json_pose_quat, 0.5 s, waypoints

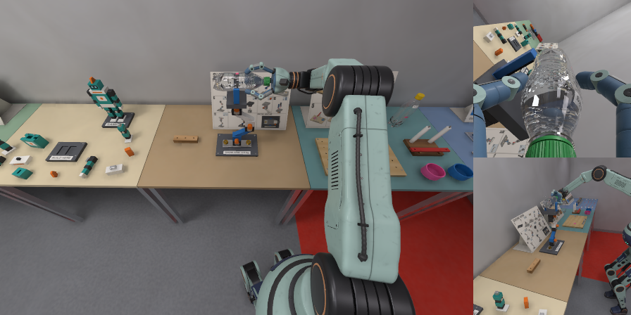R 632 -47 379, 31 95 -3, 82 -26 50, 58, tips 0 -37 146, 33 18 146, -31 18 146. Base. Camera 43 188 780, 55 -18 -82, -30 -95 0
{"arm": {"position": [0.632, -0.047, 0.379], "rotation": [0.246, -0.451, -0.558, -0.652], "gripper": 0.058, "thumb": [0.000, -0.037, 0.146], "index": [0.033, 0.018, 0.146], "middle": [-0.031, 0.018, 0.146]}, "base": [0.000, 0.000, 0.000]}

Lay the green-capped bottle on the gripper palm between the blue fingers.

{"arm": {"position": [0.631, -0.046, 0.367], "rotation": [0.244, -0.451, -0.553, -0.656], "gripper": 0.043, "thumb": [0.000, -0.007, 0.134], "index": [-0.001, -0.005, 0.128], "middle": [0.002, -0.002, 0.128]}}
